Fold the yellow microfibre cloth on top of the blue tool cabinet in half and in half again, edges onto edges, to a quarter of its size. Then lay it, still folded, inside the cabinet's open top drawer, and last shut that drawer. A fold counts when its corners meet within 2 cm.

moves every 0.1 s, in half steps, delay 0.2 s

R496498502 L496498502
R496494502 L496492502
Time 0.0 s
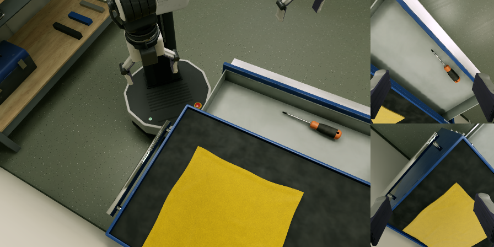C561 R474636360500600500596500528096e437590430 L569638410500600500596500528096e544572484

R496480502e501490491 L497480501e501486491
R496462502e501470494 L497462501e502468492
R498448503e501458491 L498446503e502454492
R497442505e501460491 L497440505e500456493
R496444502e501464489 L496442502e500458493
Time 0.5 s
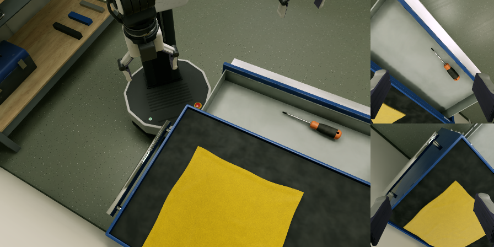C561 R474631360500600500596500528096e437587430 L570633409500600501596500528096e544569484

R496452502e501464491 L497452501e501458491
R497466501e501462494 L497464501e503460490
R496482502e503474495 Le503474490
hold
hold
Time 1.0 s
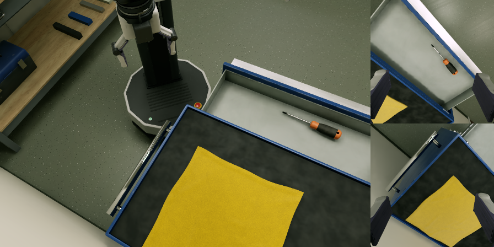C561 R474619360500600500596500528096e437575430 L569622410500600500596500528096e544557484

hold
hold
R505518496498500499494 L492512482496504500494
R514540487495502497484 L485528457489508499484
R526568475492502498500 L480548431485510498500
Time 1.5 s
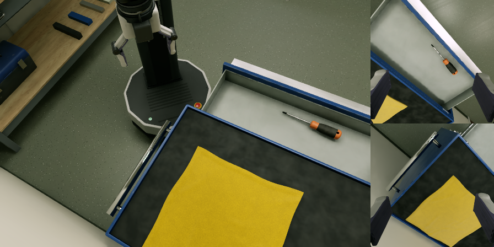C561 R474620360500600500596500528096e438573430 L570622409500600500596500528096e544556484

R530582469492502498485 L477558415480512498486
R532590468490502497500 L476564410479514497500
R534590469490504497488 L476564410478516499488
R533588471489504496500 L474562413478516499500
R532586472489502496488 L474560413476516498488
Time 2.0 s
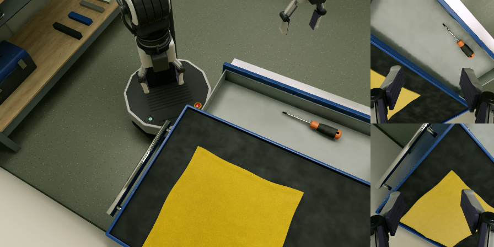C561 R481638353501600494596500527067e442579427 L565635391501599487598501518066e541560473

R533588471489502496500 L473562411476516498500
R533590471489502496486 L474562409476516498486
R534592469489504496500 L475564407476516498500
R534590469489504496489 L476562410473516498489
R533584471489502496500 L476558417476514498500
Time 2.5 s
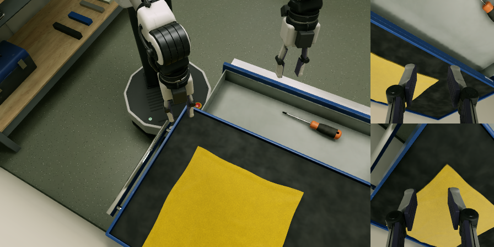C561 R490660345504599486597500524037e448591421 L560651368499595470600502504037e538571458

R531580474489502496500 L478554425479512500500
R527570476489502496500 L479546435487508499500
R525566477489500496500 L482540443
R525562477488500498500 L483536449
R524560479487500499500 L486532455
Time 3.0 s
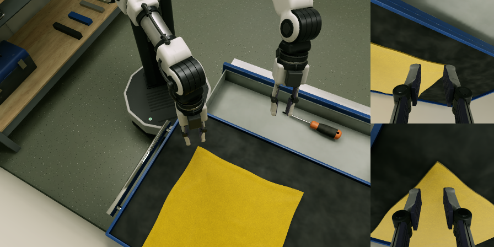C561 R498680338506597478598499522028e452608415 L555665349497590457600501494028e537585445

R519548483488500498500 L489524466
R512532491489500499500 L492516477
R504512498494500499500 L493506492
hold
hold
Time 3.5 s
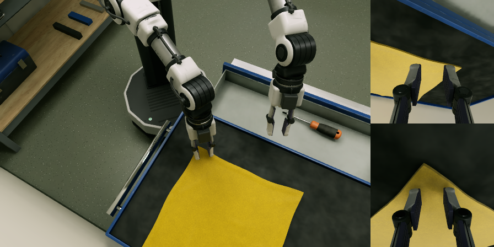C561 R504693333507595470597500522028e454622412 L553672339497590457600501494028e536598437

hold
hold
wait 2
R492498509 L497496505
R491496511
L495496504
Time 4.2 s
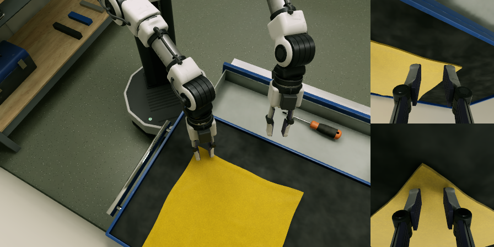C561 R504693332507595470598500522028e454623412 L553672339497590456600501494028e536599437

hold
hold
hold
R494500503 L498498503
R493504505
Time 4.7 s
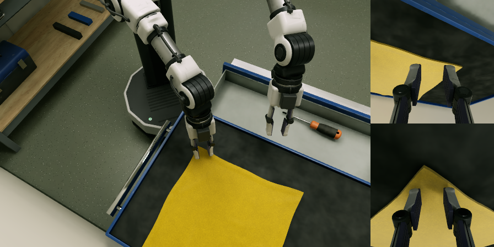C561 R504692333507595470597500522028e455621413 L552672339497590456600501494028e535598437

R493508505
R493510505
R491510504
R491510504
R490510506
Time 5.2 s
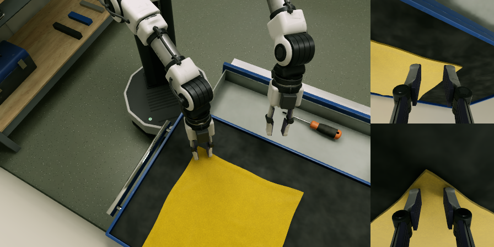C561 R503695333507595470598500522028e454621412 L552672340497590456600501494028e535598437

R490510506
R495498504
hold
hold
R495500504
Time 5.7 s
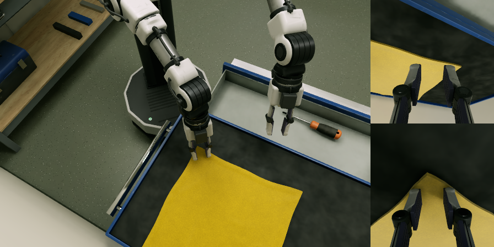C561 R502695333507595470597500522028e454620412 L552672340497590456600501494028e536598437

hold
hold
R493500505500500500490
R493500505500500500490
R495502504500500500490
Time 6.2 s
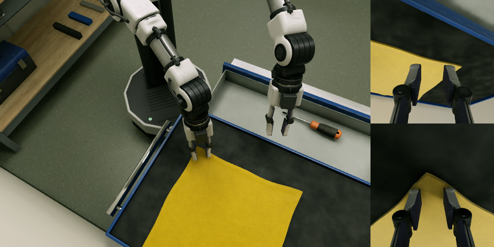C561 R502695333507595470598500522028e454620412 L552672340497590456600501494028e536598437

R498502503500500500491
R498502503500500500491
R495502504500500500495
hold
hold
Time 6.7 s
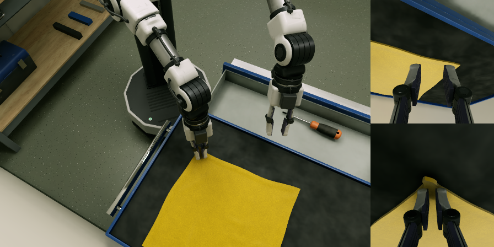C561 R502695333507595470598500522005e454620412 L552672340497590456600501494028e536598437

hold
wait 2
R486492508 L496504500
R472484512 L494510494498500499500
R458476517500498500495 L490518490
R450472522500494500500 L489520487497500498500
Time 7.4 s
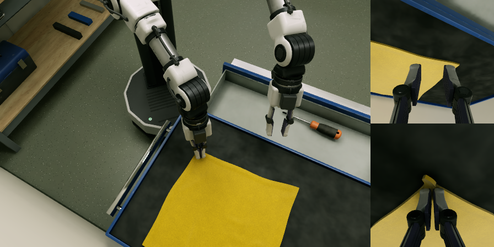C561 R500695334507595470598500522002e454619413 L552673339497590456600501494028e536599437

R444476526501486498500 L487522486
R441484526501476498500 L487526486
R438492527500470500500 L487526483
R442494525500468500500 L489532482
R459496520502476501500 L492540486
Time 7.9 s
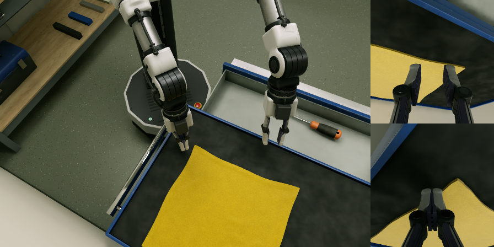C561 R488690339511595470594499534000e450601416 L550679335497589455600500494028e534605434

R479496513502486501500 L492550493
R496496507502494501500 L497544498
R502498504 L499532502
hold
L497504505
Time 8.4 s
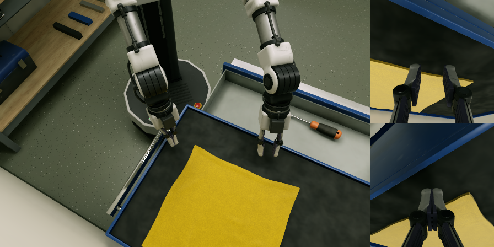C561 R481690342515595473588499547000e445594418 L549689332497589455600500494028e534615431

hold
hold
R499498502
hold
hold
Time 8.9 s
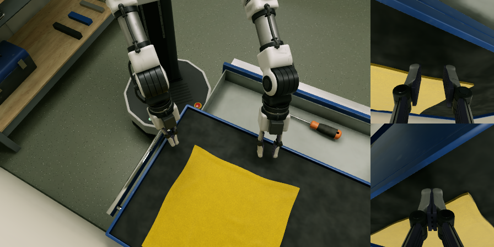C561 R481690342515595473588499547000e446594417 L549690332497589455600500494028e534617430

L499496506
hold
hold
hold
R511496497503514502513
R526496492510530503532
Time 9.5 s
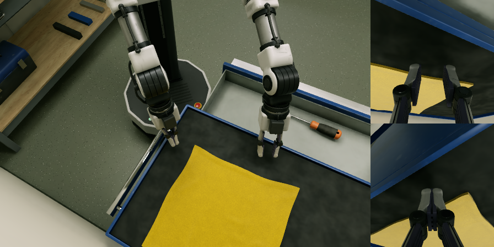C561 R482690342515595473588499547000e446594417 L549690332497589455600500494028e534616431

R540496486513546505500
R549500482513552505500
R557502482510538503500
R555508485
R544508488 L497498505
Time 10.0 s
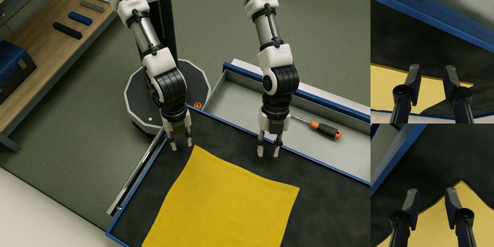C561 R489689339505597478598500522032e450605415 L549690332497589455600500494028e534616431

R528506495
R512502500
R502500504498500499500
hold
hold
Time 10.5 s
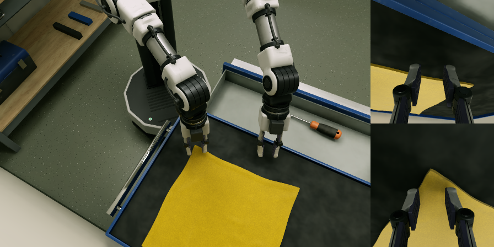C561 R499691336503598480599500515032e453621411 L549690332497589455600500494028e534616431

hold
R497502505
R497508505
R497510505
R497510505
R499510506
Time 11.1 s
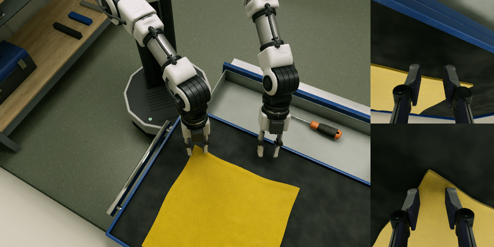C561 R499692336503598479599500515032e453622411 L549690332497589455600500494028e534616431

R499512506
R497512505
R494510506
R494510506
R496512507
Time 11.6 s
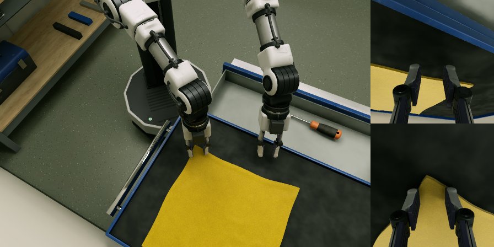C561 R500695336503598479599500515032e453625411 L549690332497589455600500494028e534616431

R494516506
R494498506
hold
hold
hold
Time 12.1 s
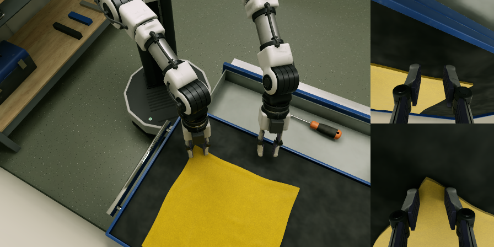C561 R500696336503598479599500515032e453625411 L549690332497589455600500494028e534616431

hold
hold
R497500505500500500490
R497502505500500500490
R494502506500500500490
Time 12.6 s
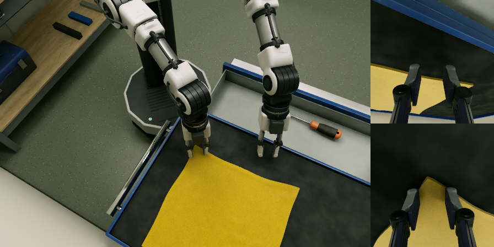C561 R500696336503598479599500515032e453625411 L549690332497589455600500494028e534616431

R494504506500500500490
R494504506500500500490
R495504504500500500493
R495504504500500500494
hold
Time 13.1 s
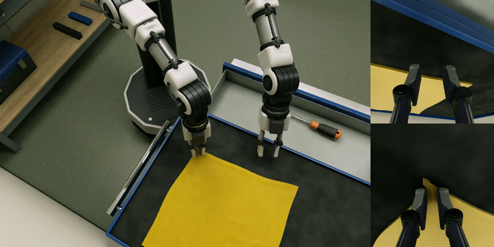C561 R500696336503598479599500515013e453625411 L549690332497589455600500494028e534616431

R494504506
hold
hold
hold
R486498508 L498498503503504499500
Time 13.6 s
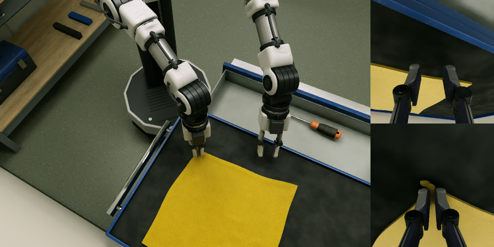C561 R500696336503598479599500514006e453625411 L549690332497589455600500494028e534616431

R474490513 L496498502504506500504
R463480516 L496498502505510499500
R457474519500498500500 L495496501505510499500
R453476522500490500500 L495496504505508499500
R450482522502482501500 L495496504
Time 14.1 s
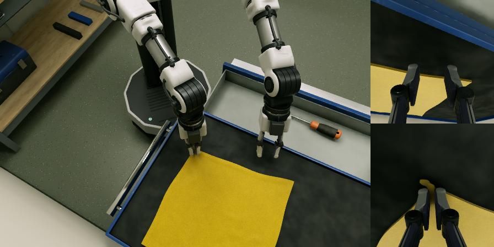C561 R496695337503598479599500514006e452617412 L549690332496590457599500490032e535619430

R449488521501476503500 L495498504500502500500
R449492521501476503500 L494498503
R449494521500474500490
R453494522500474500500 L493498505
R473494515502482501500
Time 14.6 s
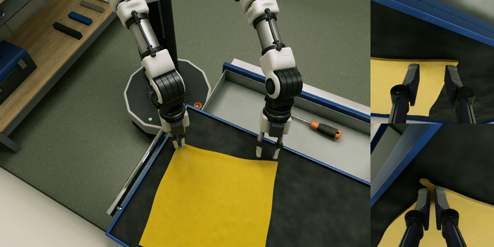C561 R484691341506598480596501529006e448601415 L548690331494591460599500486032e535623429

R496496507501492503500 L496500507
R506498501
L500500504
hold
hold
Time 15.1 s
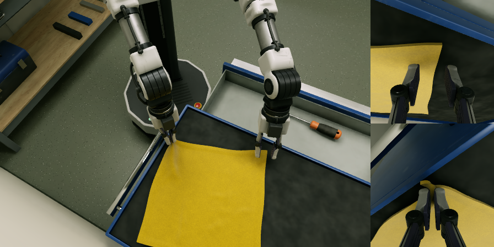C561 R479690344507598481591501541004e446596416 L547690331495591460599500486032e535623429

hold
hold
hold
R502498501 L498498508
L497498510
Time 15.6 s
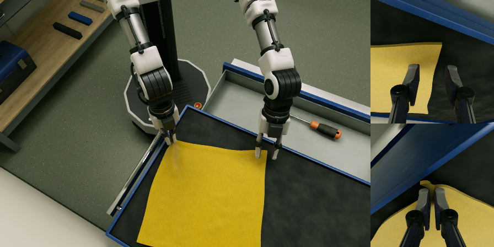C561 R479690344507598481591501541004e446596416 L548690331495591459599500486032e535623429

hold
hold
hold
hold
L496502507
L493506508
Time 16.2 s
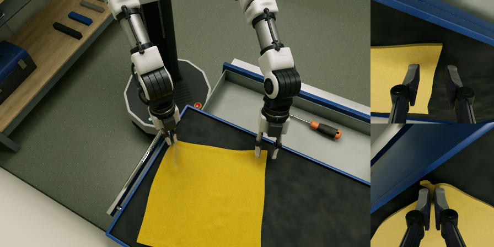C561 R480690343507598481591501541004e446596416 L547690331495591460599500486032e534622429

L491508508
L491508508
L491508508
L493508508
L493508508
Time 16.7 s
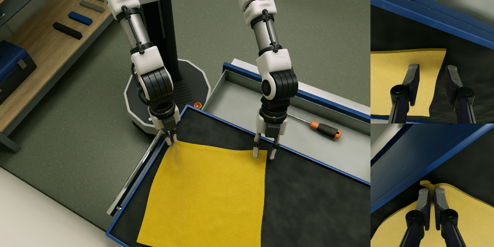C561 R480690343507598481591501541004e446596416 L546693332495591460599500486032e534622429

L493510508
L494510506
L497510505
L499510506
R499500502 L499514506
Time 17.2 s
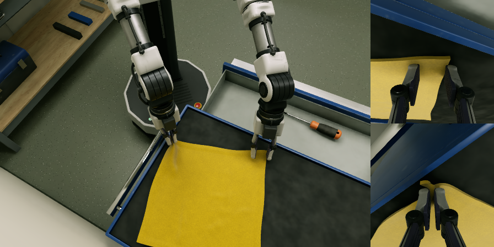C561 R480690343507598481591501540004e446596416 L545695332495591459599500486032e533622429

R499500502 L498498503
hold
R499498502
L499500506
hold
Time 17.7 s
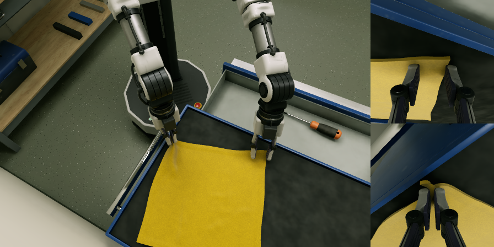C561 R480690343507598481591501540004e446597416 L545695332494591460599500486032e533623429

hold
L499500506500500500490
L499502506500500500490
L500502504500500500490
L498504503500500500490
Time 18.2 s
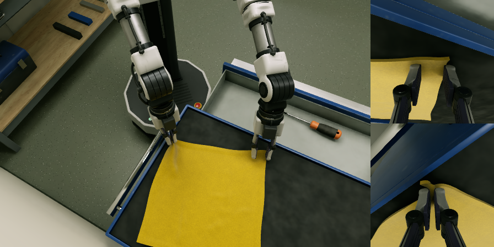C561 R480690343507598481591501540004e446596416 L545695332494591459599500486023e533622429

L500504504500500500490
L499504506500500500493
L500504504501500498494
hold
hold
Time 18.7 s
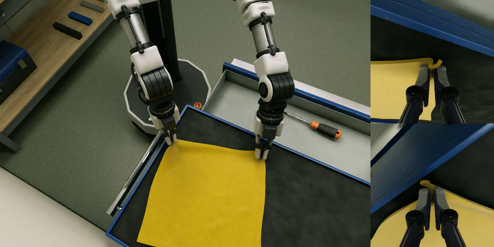C561 R480690344507598481591501541004e446596416 L545695332494591459599500486005e533622429

L500504504500500500500
L500504504500500500490
hold
hold
R501480505499496495500 L502480513500498500500
R504460509497494489500 L504454521500494500500
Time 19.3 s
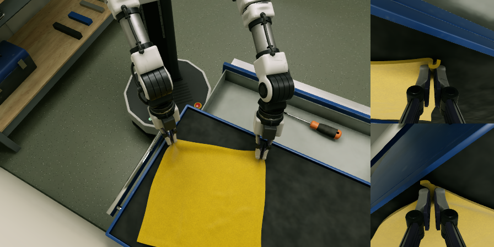C561 R480690344507598481591501541004e446597416 L545695332494591460599500486004e533623429

R507434516497490482500 L505420531498492499500
R506422522497488477500 L503400539501490498500
R508412523496486475500 L504390541501490498500
R507414520495488476500 L504394537501490498500
R507408516497490482500 L507394532498492499500
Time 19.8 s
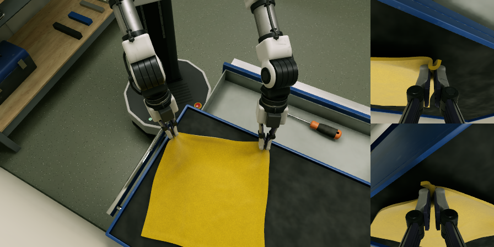C561 R481680345519596479589493546004e443587421 L546683337497591459600499491004e532606433

R508404514496492486500 L509396528497494501500
R507398516496492491500 L509394528495494501500
R507394516494494490500 L507390527495494501500
R504392516494494490500 L506390526494494499500
R502392513493494492500 L504392525494496499500
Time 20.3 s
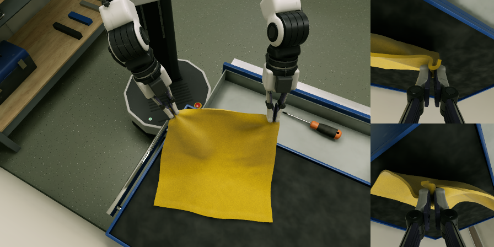C561 R483657349534591477583483553004e438574430 L548657344500590456600499498004e531587443

R501396510493496496500 L503396518493496500500
R500398507494500499500 L503398511493498500500
R501402505493502500500 L501402505493500500500
R500408500490502501500 L498408499491500499500
R497452485486502501500 L496452484491500499500
